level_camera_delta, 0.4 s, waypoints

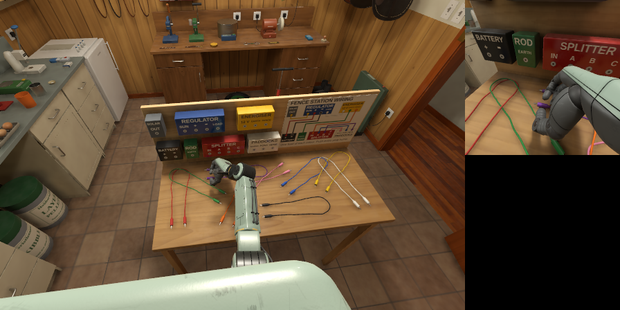R -105 818 589, -55 84 -4, -8 0 100, 12, tips 23 34 128, 23 78 130, 8 52 89, -13 48 79. Base. Head 83 48. Camera 874, 0 74 67, 100 0 0

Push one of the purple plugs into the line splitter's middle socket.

R494512516501495497499t500500500i500500500m500500500r500500500 B500500500
